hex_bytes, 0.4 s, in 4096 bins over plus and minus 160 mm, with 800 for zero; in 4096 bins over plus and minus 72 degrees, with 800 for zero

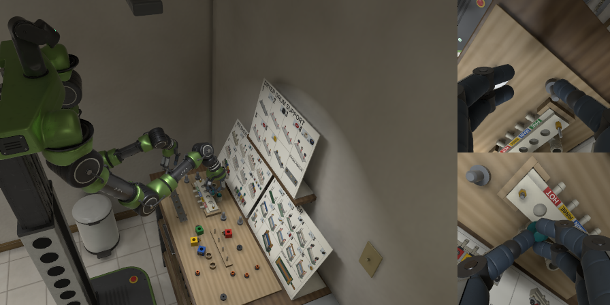R -25 1228 1171, -7 100 2, -96 -7 27, 0, tips 0 -8 145, 12 11 147, -12 6 146. L -244 1229 1334, 0 100 0, 54 0 84, 39, tips 0 29 146, 12 -27 146, -12 -27 146. Base. Camera 1353, 2 65 76, 100 -4 0

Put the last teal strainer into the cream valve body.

42F8AB8A680981E6B7FFF800800800800800800800800800805802801800800800B0C800800800800800800800800800800800800
